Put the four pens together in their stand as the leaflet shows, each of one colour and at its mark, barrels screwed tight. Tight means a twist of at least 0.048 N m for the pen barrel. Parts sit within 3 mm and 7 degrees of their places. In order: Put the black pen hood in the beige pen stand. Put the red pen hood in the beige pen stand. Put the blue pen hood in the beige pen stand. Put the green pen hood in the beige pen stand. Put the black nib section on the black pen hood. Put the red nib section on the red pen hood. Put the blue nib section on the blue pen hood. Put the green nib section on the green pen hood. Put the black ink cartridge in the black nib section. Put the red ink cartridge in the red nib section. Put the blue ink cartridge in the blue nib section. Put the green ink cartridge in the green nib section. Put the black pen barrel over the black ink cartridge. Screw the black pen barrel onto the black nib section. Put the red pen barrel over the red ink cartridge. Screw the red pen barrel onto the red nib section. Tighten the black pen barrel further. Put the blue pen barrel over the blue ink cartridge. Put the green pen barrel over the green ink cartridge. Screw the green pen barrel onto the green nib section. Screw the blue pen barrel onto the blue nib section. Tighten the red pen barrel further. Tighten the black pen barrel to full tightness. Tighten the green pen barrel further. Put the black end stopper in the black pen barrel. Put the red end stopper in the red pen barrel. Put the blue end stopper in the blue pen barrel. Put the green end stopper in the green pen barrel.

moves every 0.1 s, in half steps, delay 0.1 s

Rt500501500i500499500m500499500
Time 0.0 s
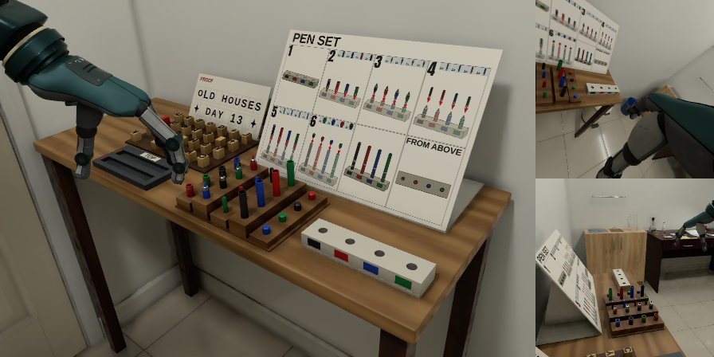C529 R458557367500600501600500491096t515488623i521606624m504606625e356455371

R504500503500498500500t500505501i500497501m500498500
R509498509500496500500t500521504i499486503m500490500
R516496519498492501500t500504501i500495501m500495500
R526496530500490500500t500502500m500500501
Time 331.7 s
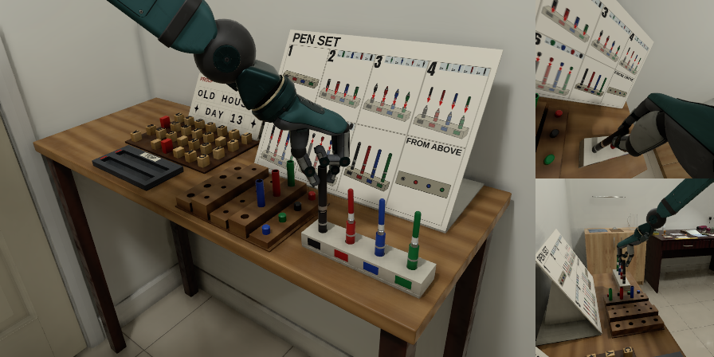C529 R517580399506600501599494516002t515534625i516559626m507544571e417476380

Rt499497500i502503500
Rt494499500i506501500
Rt489503500i509498500
Rt489506500i510495500
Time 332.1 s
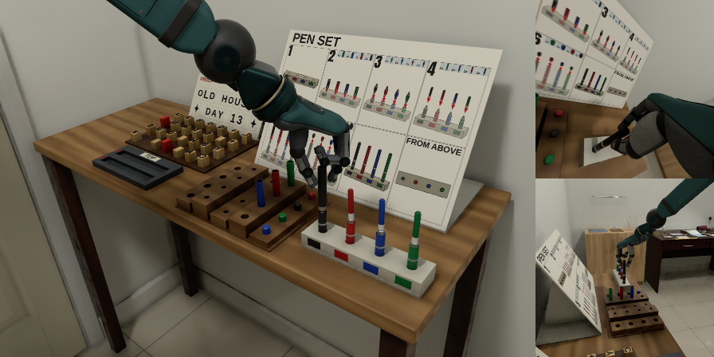C529 R517581399506600501599494516007t512531625i520562626m507544571e417476380

Rt494507499i506494499
Rt502508499i500492499
Rt508510498i495489497
Rt509510499i494489497
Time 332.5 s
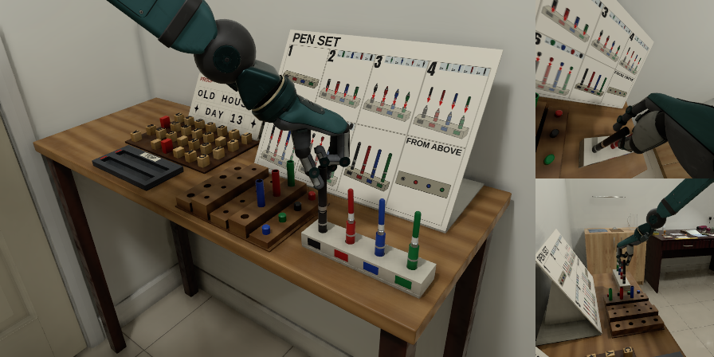C529 R517581399506600501599494516000t505539624i526554625m507544571e417476380

Rt509506499i495493497
hold
Rt510506498
Rt509508497i497493497
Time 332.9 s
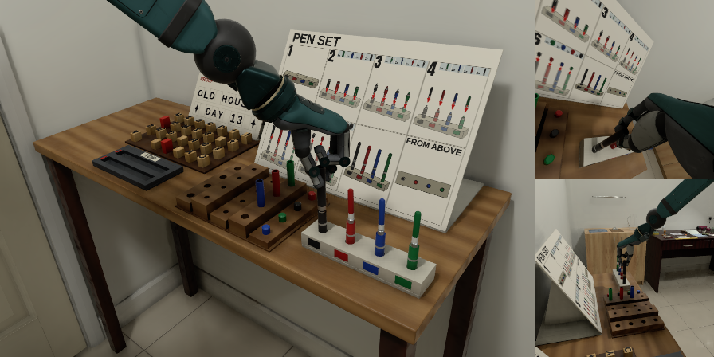C529 R517580399506600501599494516000t508538625i522555626m507544571e417476380

Rt509509497i497492497
Rt508510496i497491496
Rt507510496
Rt506511496i499490496
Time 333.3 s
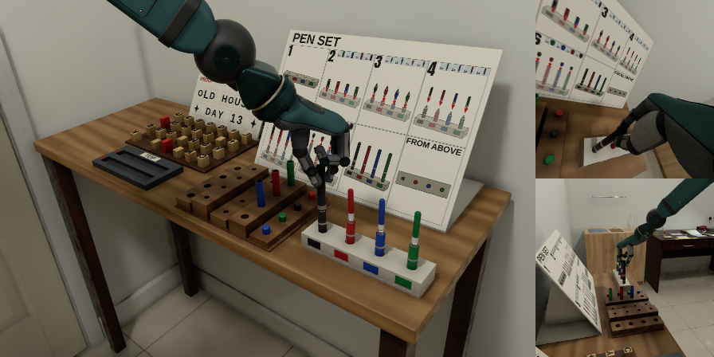C529 R517580399506600501599494516000t514537624i518556626m507544571e417476380

hold
Rt500497500i498503500
Rt499494500i499506500
Rt498491501i500509501
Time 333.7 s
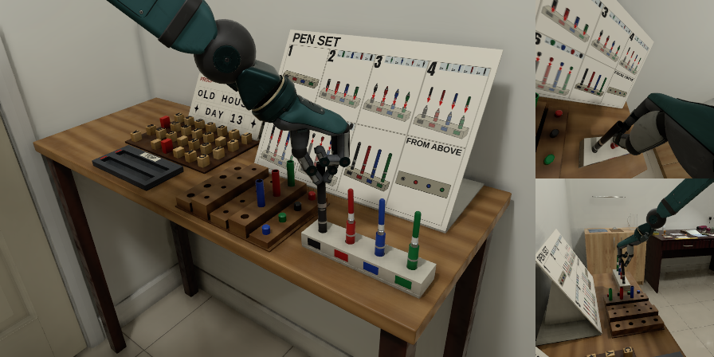C529 R517581399506600501599494516000t517538623i516555624m507544571e417476380

Rt495495501i504505501
Rt491500500i508500500
Rt488505500i510496500
Rt491507500i507494500
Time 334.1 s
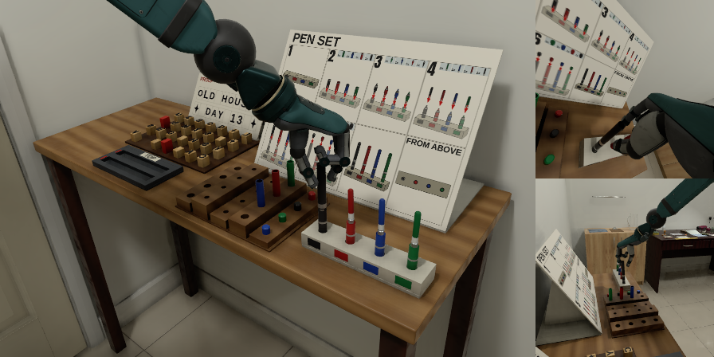C529 R517581399506600501599494516006t509532624i522561625m507544571e417476380

Rt498508500i502493500
Rt506509499i497490498
Rt510511498i495488496
Rt510505499i496493498
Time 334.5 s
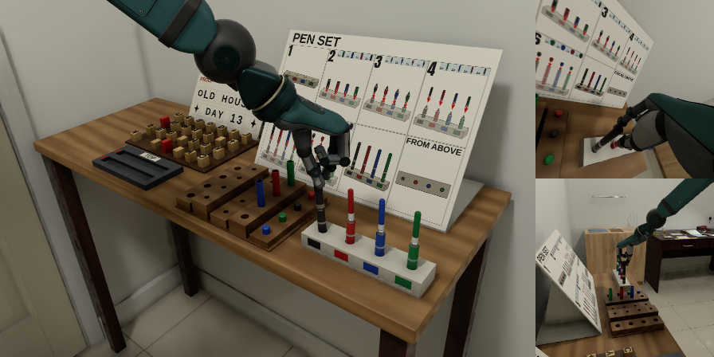C529 R517580399506600501599494516000t507542624i525552625m507544571e417476380

hold
Ri498498499
Rt505502499i498498498
Rt505502498i497498498
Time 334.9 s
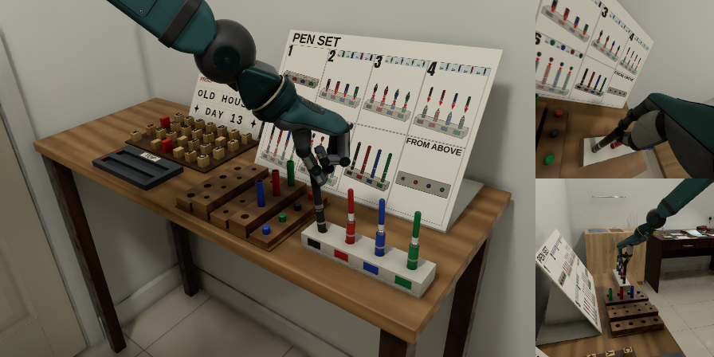C529 R517581399506600501599494515000t512544623i522549624m507544571e417476380

Rt506503498
Ri497497499
Rt507504498
hold
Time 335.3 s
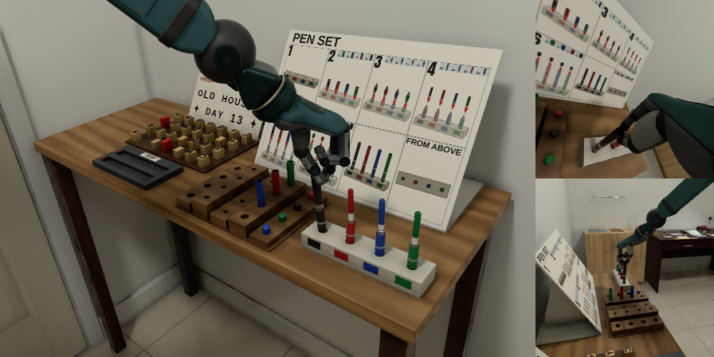C529 R517581399506600501599494516000t511543622i518550624m507544571e417476380

Rt505492502i498508502
Rt505490502i498511502
Rt504489502i498512502
Rt499493500i502507500
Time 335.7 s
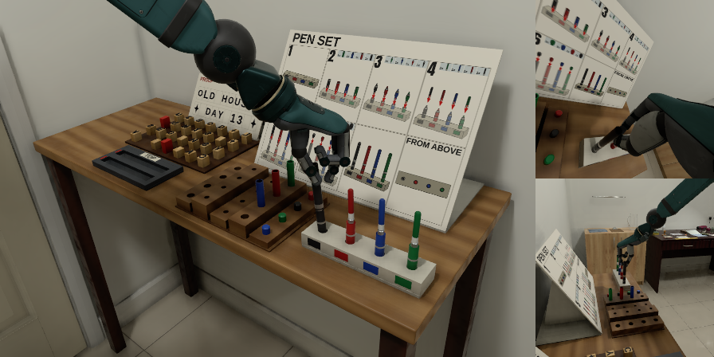C529 R517580399506600501599494516000t515536624i516558625m507544571e417476380

Rt494498500i507502500
Rt490503500i510497500
Rt489506500i509494500
Rt495507500i504493500
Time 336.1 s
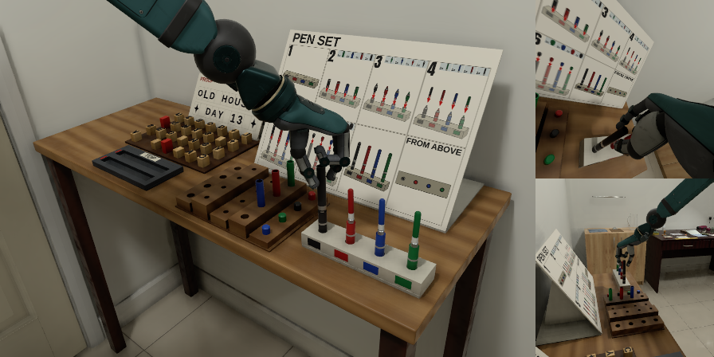C529 R517581399506600501599494516004t507533624i525560626m507544571e417476380

Rt503509499i499492498
Rt509511499i495489497
Rt509510498i494490496
Rt509505499i496493498
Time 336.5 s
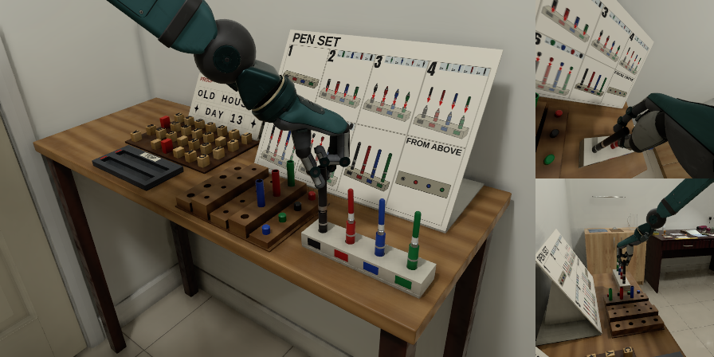C529 R517581399506600501599494516000t506541624i525553625m507544571e417476380

Rt510505499
Rt510506498i497493497
Rt509508497i496492496
Rt509509497
